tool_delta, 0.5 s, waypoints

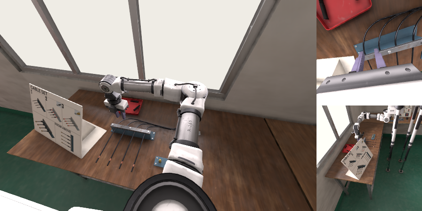R -217 523 428, 0 100 0, 95 0 -31, 30. Base. Camera 1404, 0 71 70, 100 0 0

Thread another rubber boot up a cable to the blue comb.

R521497498500501500500 B500500500
